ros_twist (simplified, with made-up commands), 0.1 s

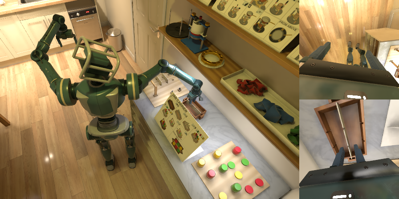R 97 -694 90, 0 0 -100, -44 90 0, 30. L 529 262 418, 0 0 -100, 0 -100 0, 110. Base. Camera -757 -210 1274, 61 -9 -79, -13 -99 1

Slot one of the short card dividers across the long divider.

right_twist: {linear: {x: 0.197, y: 0.135, z: 0.000}, angular: {x: -0.01, y: 0.00, z: -0.07}}
right_gripper: {position: 0.030}
left_twist: {linear: {x: 0.000, y: 0.000, z: 0.000}, angular: {x: 0.00, y: 0.00, z: 0.00}}
left_gripper: {position: 0.110}
cmd_vel: {linear: {x: 0.000, y: 0.000}, angular: {z: 0.00}}
